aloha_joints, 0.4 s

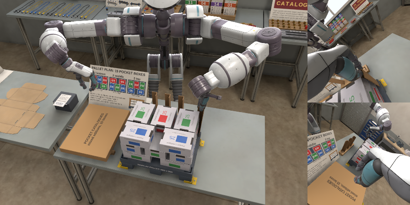R joints 150 95 -111 119 124 -80 -57, 475 -421 1086, 0 0 -100, 12 99 0, 20, tips 22 38 153, 30 78 155, 6 78 154. L joints 131 46 -109 109 123 -102 -137, 561 209 1000, 0 -8 -100, 96 -28 3, 0, tips 23 -49 153, 32 -66 154, 6 -65 154. Torso joints 437. Base. Camera 1657 38 2035, -74 -6 -67, -4 100 -5
[2.288, 0.806, -1.905, 1.899, 2.155, -1.775, -2.393, 0.00, 0.023, -0.049, 0.153, 0.032, -0.066, 0.154, 0.006, -0.065, 0.154, 2.609, 1.653, -1.940, 2.084, 2.162, -1.400, -0.999, 0.17, 0.022, 0.038, 0.153, 0.030, 0.078, 0.155, 0.006, 0.078, 0.154, 0.437, 0.000, 0.000, 0.000]

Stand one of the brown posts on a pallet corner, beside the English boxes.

[2.288, 0.811, -1.904, 1.908, 2.153, -1.773, -2.389, 0.00, 0.023, -0.048, 0.153, 0.032, -0.067, 0.154, 0.006, -0.067, 0.154, 2.610, 1.653, -1.940, 2.084, 2.162, -1.399, -0.998, 0.17, 0.022, 0.038, 0.153, 0.030, 0.078, 0.155, 0.006, 0.079, 0.155, 0.437, 0.000, 0.000, 0.000]
